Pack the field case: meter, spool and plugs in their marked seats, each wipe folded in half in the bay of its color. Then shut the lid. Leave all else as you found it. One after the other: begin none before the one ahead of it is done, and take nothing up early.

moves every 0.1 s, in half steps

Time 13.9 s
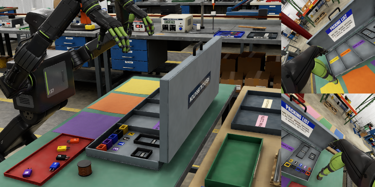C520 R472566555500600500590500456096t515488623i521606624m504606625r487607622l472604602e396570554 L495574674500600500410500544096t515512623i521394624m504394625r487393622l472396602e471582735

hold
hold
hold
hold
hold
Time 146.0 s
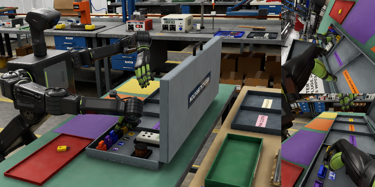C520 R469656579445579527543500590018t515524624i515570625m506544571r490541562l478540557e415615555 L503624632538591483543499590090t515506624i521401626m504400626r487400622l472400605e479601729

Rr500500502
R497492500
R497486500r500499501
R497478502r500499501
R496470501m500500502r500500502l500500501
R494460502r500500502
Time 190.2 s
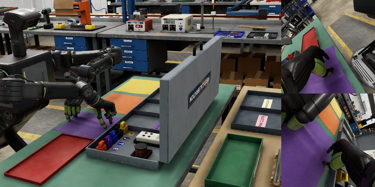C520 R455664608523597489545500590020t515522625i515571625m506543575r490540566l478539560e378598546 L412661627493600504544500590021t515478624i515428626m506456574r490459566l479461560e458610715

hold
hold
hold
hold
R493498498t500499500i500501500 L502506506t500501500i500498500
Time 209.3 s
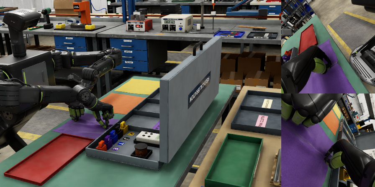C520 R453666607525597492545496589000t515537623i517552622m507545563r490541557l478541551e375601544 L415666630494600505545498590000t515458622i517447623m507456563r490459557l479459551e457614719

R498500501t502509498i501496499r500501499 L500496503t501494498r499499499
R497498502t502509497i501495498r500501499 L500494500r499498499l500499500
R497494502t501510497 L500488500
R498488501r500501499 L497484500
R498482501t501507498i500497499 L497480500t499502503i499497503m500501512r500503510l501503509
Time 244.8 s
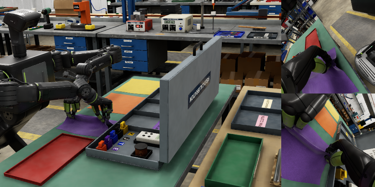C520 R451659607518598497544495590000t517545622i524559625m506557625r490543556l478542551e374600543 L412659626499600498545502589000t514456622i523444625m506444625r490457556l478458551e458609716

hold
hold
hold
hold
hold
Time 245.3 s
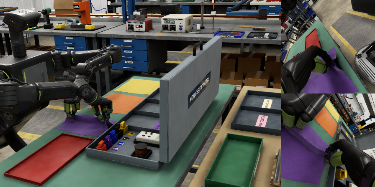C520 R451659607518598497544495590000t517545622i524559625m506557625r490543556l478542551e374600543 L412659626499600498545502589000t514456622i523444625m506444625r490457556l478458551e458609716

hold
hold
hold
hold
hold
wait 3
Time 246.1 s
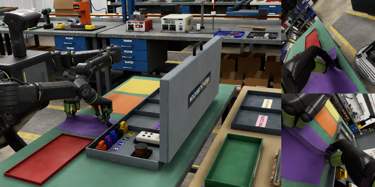C520 R451659607518598497544495590000t517545622i524559625m506557625r490543556l478542551e374600543 L412659626499600498545502589000t514456622i523444625m506444625r490457556l478458551e458609716

hold
hold
hold
hold
hold
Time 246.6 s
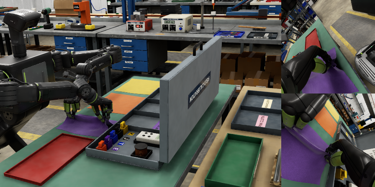C520 R451659607518598497544495590000t517545622i524559625m506557625r490543556l478542551e374600543 L412659626499600498545502589000t514456622i523444625m506444625r490457556l478458551e458609716

hold
hold
hold
hold
hold
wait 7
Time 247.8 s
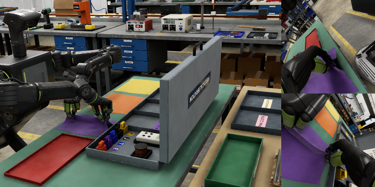C520 R451659607518598497544495590000t517545622i524559625m506557625r490543556l478542551e374600543 L412659626499600498545502589000t514456622i523444625m506444625r490457556l478458551e458609716

R497486500 L500488500
R496474501 L498476501
R497460502 L497462500
R498452501 L497452500
R500448500 L499448498
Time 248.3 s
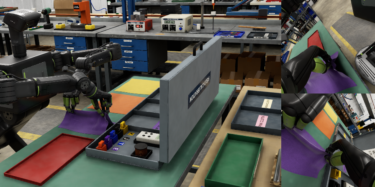C520 R451651607518598497544495590000t517545622i524559625m506557625r490543556l478542551e373597543 L413651626500600498545502589000t514456622i523444625m506444625r490457556l478458551e457606716

R497448500 L499448498e497468500
R498448501 L497448500
R498448501 L498448501
R498448501 L500448500
R498446501 L500448497
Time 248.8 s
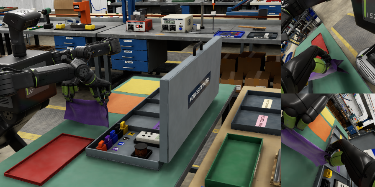C520 R451637607518598497544495590000t517545622i524559625m506557625r490543556l478542551e372591544 L413637626500600498545502589000t514456622i523444625m506444625r490457556l478458551e456598716

R497446500 L499448498
R497450500 L499450498
R497458500 L497458500
R498470501 L497468500
R498482501
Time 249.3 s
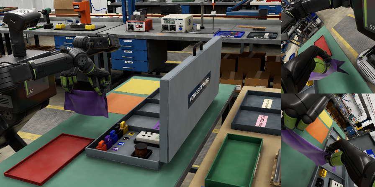C520 R451627608518598497544495590000t517545622i524559625m506557625r490543556l478542551e372586545 L413626626500600498545502589000t514456622i523444625m506444625r490457556l478458551e456593715

L497494500
hold
hold
hold
hold
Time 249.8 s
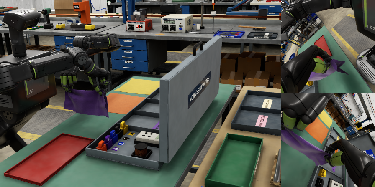C520 R451626608518598497544495590000t517545622i524559625m506557625r490543556l478542551e372586545 L413626626499600498545502589000t514456622i523444625m506444625r490457556l478458551e455593715

R499500498
hold
hold
hold
hold
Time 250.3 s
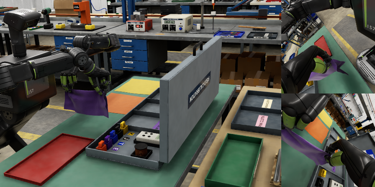C520 R451627607518598497544495590000t517545622i524559625m506557625r490543556l478542551e372586545 L413626626499600498545502589000t514456622i523444625m506444625r490457556l478458551e455593715

hold
hold
hold
hold
hold
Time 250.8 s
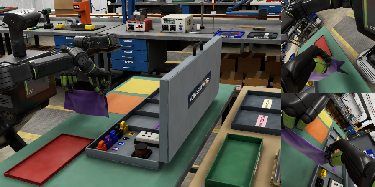C520 R451627607518598497544495590000t517545622i524559625m506557625r490543556l478542551e372586545 L413626626499600498545502589000t514456622i523444625m506444625r490457556l478458551e455593715

hold
hold
hold
hold
hold
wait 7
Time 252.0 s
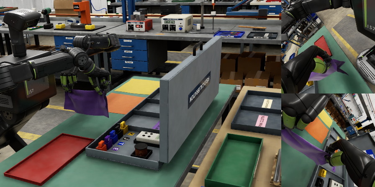C520 R451627607518598497544495590000t517545622i524559625m506557625r490543556l478542551e372586545 L413626626499600498545502589000t514456622i523444625m506444625r490457556l478458551e455593715

hold
hold
hold
hold
hold
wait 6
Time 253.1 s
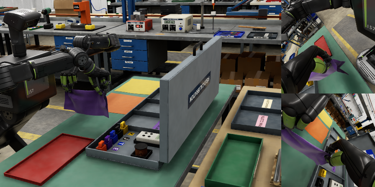C520 R451627607518598497544495590000t517545622i524559625m506557625r490543556l478542551e372586545 L413626626499600498545502589000t514456622i523444625m506444625r490457556l478458551e455593715

hold
hold
hold
hold
hold
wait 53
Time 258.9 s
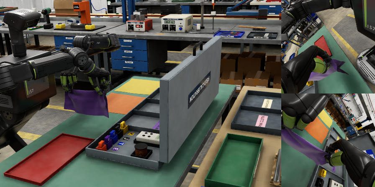C520 R451627607518598497544495590000t517545622i524559625m506557625r490543556l478542551e372586545 L413626626499600498545502589000t514456622i523444625m506444625r490457556l478458551e455593715

hold
hold
hold
hold
hold
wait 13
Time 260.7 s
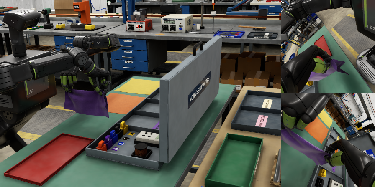C520 R451627607518598497544495590000t517545622i524559625m506557625r490543556l478542551e372586545 L413626626499600498545502589000t514456622i523444625m506444625r490457556l478458551e455593715

hold
hold
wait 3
B502504500
B508513500
B516526500
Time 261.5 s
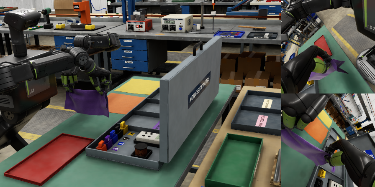C520 R452626608518598498544494590000t517545622i524559625m506557625r490543556l478542551e374586547 L414626627500600498545502589000t514456622i523444625m506444625r490457556l478458551e458593717

B524537500
B529546500
B532550500
B531550500
B529546500
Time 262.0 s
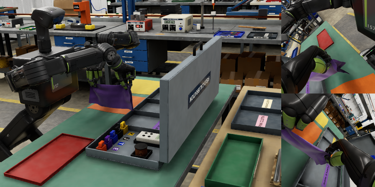C520 R478627624518598497544495590000t517545622i524559625m506557625r490543556l478542551e398586561 L440627642499600498545502589000t514456622i523444625m506444625r490457556l478458551e481593731

B524538500
B518528500
B509515500
hold
hold
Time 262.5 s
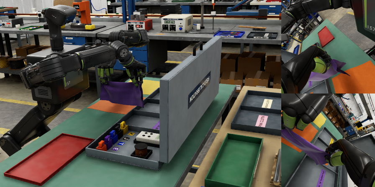C520 R490627631518598497544495590000t517545622i524559625m506557625r490543556l478542551e410586569 L452626650499600498545502589000t514456622i523444625m506444625r490457556l478458551e494593738

hold
hold
hold
hold
L498498501
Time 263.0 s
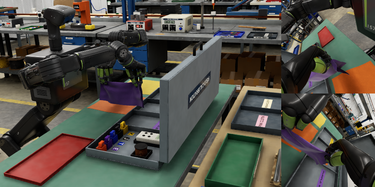C520 R490627631518598497544495590000t517545622i524559625m506557625r490543556l478542551e410586569 L452626650499600498545502589000t514456622i523444625m506444625r490457556l478458551e494593739

hold
hold
hold
hold
hold
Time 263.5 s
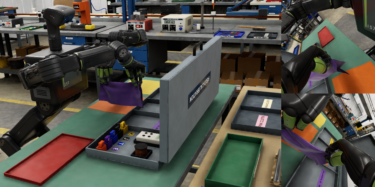C520 R490627631518598497544495590000t517545622i524559625m506557625r490543556l478542551e410586569 L452626650500600498545502589000t514456622i523444625m506444625r490457556l478458551e494593739

hold
hold
hold
hold
hold
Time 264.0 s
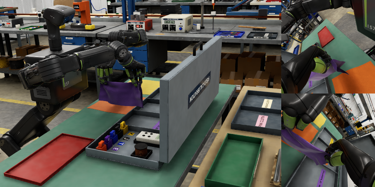C520 R490627631518598497544495590000t517545622i524559625m506557625r490543556l478542551e410586569 L451626650500600498545502589000t514456622i523444625m506444625r490457556l478458551e494593739

hold
hold
hold
hold
hold
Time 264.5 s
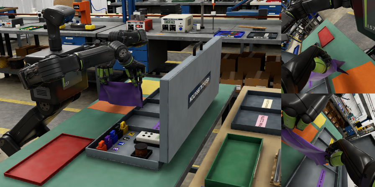C520 R490627631518598497544495590000t517545622i524559625m506557625r490543556l478542551e410586569 L451626650500600498545502589000t514456622i523444625m506444625r490457556l478458551e494593739

hold
hold
hold
hold
hold
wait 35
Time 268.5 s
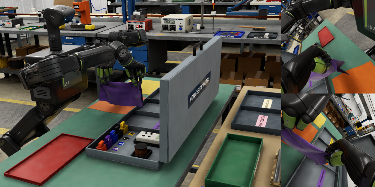C520 R490627631518598497544495590000t517545622i524559625m506557625r490543556l478542551e410586569 L451626650500600498545502589000t514456622i523444625m506444625r490457556l478458551e494593739

R507498489499500498500 L508498488
R517498474 L519498472
R531498455499500496500 L531498455499500498500
R539496443498500494500 L538498445
R543496438495502494500 L540498438498500497500
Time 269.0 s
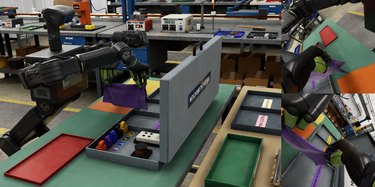C520 R496627622521598496544494590000t517545622i524559625m506557625r490543556l478542551e411589569 L458626641500600498545502589000t514456622i523444625m506445625r490457556l478458551e495594732

R542496441495502494500 L541496436
R541496439497500492500 L541496439e497498448
R543498438498500494500 L541498439499500496500
R543496438496500495500 L541496436
R542496441495502494500 L541498439498498497500
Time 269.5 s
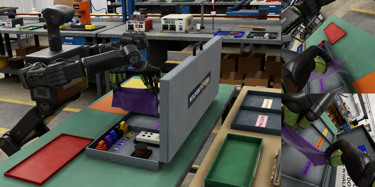C520 R508626605525597493544495590000t517545622i524559625m506557625r490543556l478542551e416592571 L470626624502600497545501589000t514456622i523444625m506445625r490457556l478458551e494595717

R541496442497502492500 L541498442
R539500443498500494500 L539500443498500497500
R536504449496500495500 L533504448
R530508454 L528508455
R520512461 L522512460e486504463
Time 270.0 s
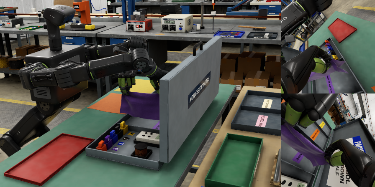C520 R519627590529595491544495589000t517545622i524559625m506557625r490543556l478542551e424595577 L480627609503600496545502589000t514456622i523444625m506445625r490457556l478458551e491597704

R515514468 L517516466
R513512474 L512514473
R509510483 L509510483
L505504493
L500500500
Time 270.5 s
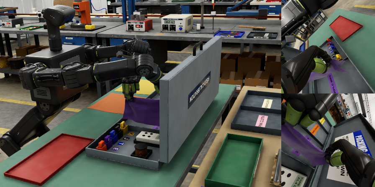C520 R522631583529595491544495589000t517545622i524559625m506557625r490543556l478542551e429598582 L483631602503600496545502589000t514456622i523444625m506445625r490457556l478458551e488598697

hold
hold
hold
hold
R498498504 L501498504
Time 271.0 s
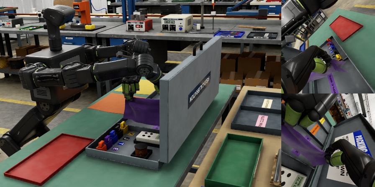C520 R522631583529595491545495589000t517545622i524559625m506557625r490543556l478542551e429597582 L483631602504600496545502589000t514456622i523444625m506445625r490457556l478458551e488598697

R498496507
L499496506
hold
hold
L498498501
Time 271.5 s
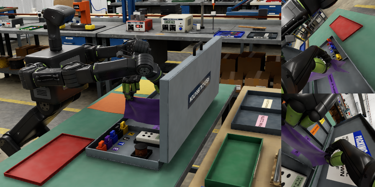C520 R522631584529595491545495589000t517545622i524559625m506557625r490543556l478542551e429597582 L483631602504600496545502589000t514456622i523444625m506445625r490457556l478458551e489598698

hold
hold
hold
hold
hold
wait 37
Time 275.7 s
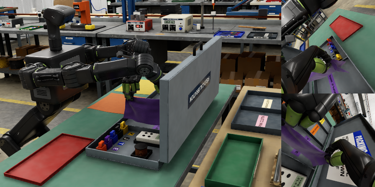C520 R522631584529595491545495589000t517545622i524559625m506557625r490543556l478542551e429597582 L483631602504600496545502589000t514456622i523444625m506445625r490457556l478458551e489598697

hold
hold
hold
hold
hold
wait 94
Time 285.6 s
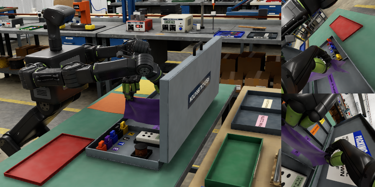C520 R522631583529595491545495589000t517545622i524559625m506557625r490543556l478542551e429597582 L483631602504600496545502589000t514456622i523444625m506445625r490457556l478458551e489598697

hold
hold
hold
hold
hold
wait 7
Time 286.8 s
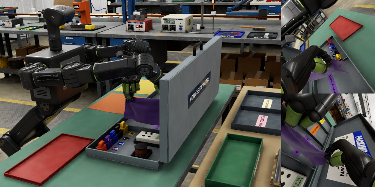C520 R522631584529595491545495589000t517545622i524559625m506557625r490543556l478542551e429597582 L483631602504600496545502589000t514456622i523444625m506445625r490457556l478458551e489598697

hold
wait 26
R499498506 L499498506
R506498518503500498500 L506498518502500499500
R515496534505500496500 L516496536503500498500
R525494557506500495500 L528494557505500496500
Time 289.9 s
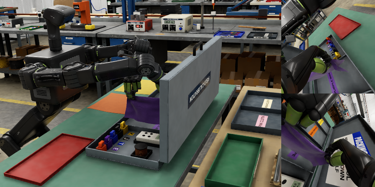C520 R525630588531595493544492589000t517545622i524559625m506557625r490543556l478542551e430598583 L486631607505600498545500589000t514456622i523444625m506445625r490457556l478458551e490598700

R533494574509500495500 L534494572506500498500
R535494579511500494500 L538494580508500497500e518494558
R535494579512500493500 L537494578508500497500e515492557
R535494577512500493500 L537494575508500497500e511494555
R534496572511500494500 L534496572508500497500
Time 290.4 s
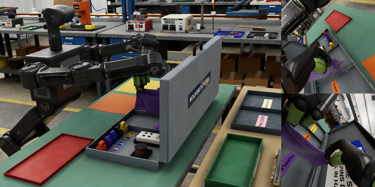C520 R535630609536593503544481588000t517545622i524559625m506557625r490543556l478542551e436599591 L496630627508600504544493589000t514456622i523444625m506445625r490457556l478458551e494597716

R531500568509500495500 L532500569508500497500
R526506561509500495500 L527504560508500497500
R516522543506500495500 L518522542
R507534522 L509534524
R500536503 L501538504
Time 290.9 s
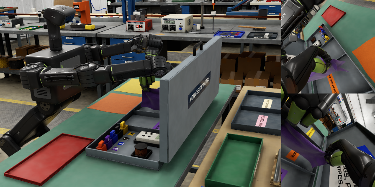C520 R541634620538592508543475587000t517545622i524559625m506557625r490543556l478542551e441603599 L502634639510599507544489589000t514456622i523444625m506444625r490457556l478458551e496600727

R491534492502500499500 L493534491
R483526478 L484524477
R480518468 L480516468e499500470
R477512462 L477512462e497496467
R476510460 L479510461
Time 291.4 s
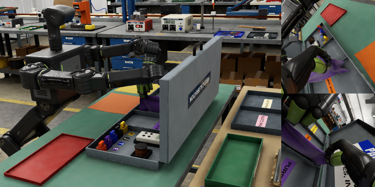C520 R538641614539592508543474586000t517545622i524559625m506557625r490543556l478542551e437607591 L499641633510599508544489589000t514456622i523444625m506444625r490457556l478458551e496602722

R477512462 L480512462
R479512463 L481514464
R478518466 L480518465
R480520468 L481518467
R481520469 L484520470
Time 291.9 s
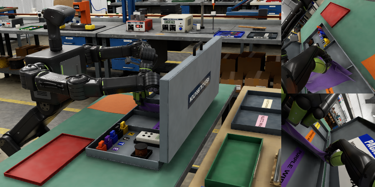C520 R533646604539592508543474586000t517545622i524559625m506557625r490543556l478542551e432611584 L494646623510599508544488589000t514456622i523444625m506445625r490457556l478458551e495604713

R480522472 L483524472
R482524474 L484524474
R483522475 L484522474
R484522477 L484520477
R485522478 L485520478
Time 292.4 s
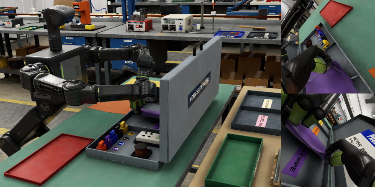C520 R528653596539592508543474586000t517545622i524559625m506557625r490543556l478542551e428615579 L490653615510599508544488589000t514456622i523444625m506444625r490457556l478458551e493607706

R485520478 L487520480e493504475
R485518478 L487520480
R488518482 L488516482
R491516482 L488516482
R489518483 L489518483
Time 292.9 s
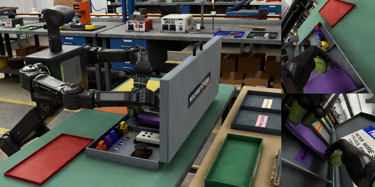C520 R526658591539592508543474586000t517545622i524559625m506557625r490543556l478542551e426618577 L487658609510599508544489589000t514456622i523444625m506444625r490457556l478458551e491609701

R489516483 L489518483
R489512486 L492514486
R491508492 L493508491
L496504495
L497500500
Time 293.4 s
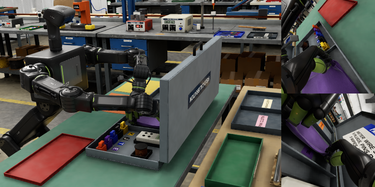C520 R524662587539592508543474586000t517545622i524559625m506557625r490543556l478542551e425620576 L485662605510599508544488589000t514456622i523444625m506445625r490457556l478458551e490611697

R500498503
hold
hold
hold
hold
hold
Li498514494
hold
Li497514494
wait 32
R496496501 L498498501
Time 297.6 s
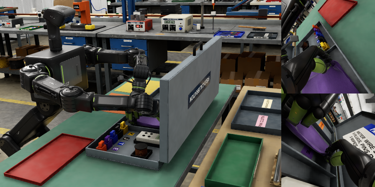C520 R524662587539592508543474586000t517545622i524559625m506557625r490543556l478542551e425620576 L485662606510599508544489589000t514457622i523444625m506445624r490457556l478458551e490611697

R496496498t499501499i499496499m500497498r500499502l500500501 L497498500t504484493i498510496m499508496r500501501l501501501
Rt498488502i500506500m500507499r500499503l501497503 L497496500t502504500i500496500m500495500r500504504l501501502
R498494501t498486503i500504501m500506500r500498508l501498507 L497496500t501510502i501495500m500494501r500503508l501502504
Rt498475502i500517501m500518501r500498505l500499504 L498494501t501524502i500485500m500482501r500501505l501502507
R497492502r500499503l500500503 L498492501t500524502i500482501m500482501r500500503
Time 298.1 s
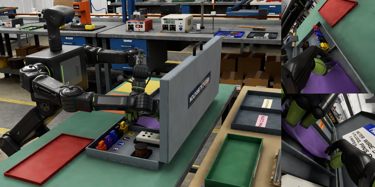C520 R524661586539592508543474586028t515526625i524569626m507569625r490541563l478540557e425620576 L485661605510599508544488589023t515472624i523435625m506433625r490460563l479461557e489611696

R497488502r500500502l500500502 L498488501t500515501m500487500r500500502l500501504
R496484501r500500502 L497484500t500505500i500494500m500491500r500500502
R496478498t500499500l500500502 L496480498m500492501r500500502
R496474498r500500502 L495474497m500494501r500500502
R496468498 L496468498m500499500
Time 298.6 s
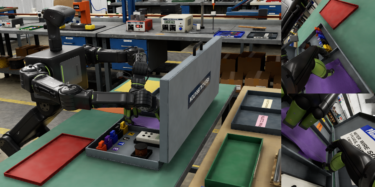C520 R523656586539592508543474586042t515518624i524575626m507575625r490541565l478539559e425617575 L485656604510599508544489589043t515482624i523425625m506422626r490460566l479461560e489609696

R496466498r500499501 L497466500m500502500
R497476500 L498476501
hold
R498498504
hold
hold
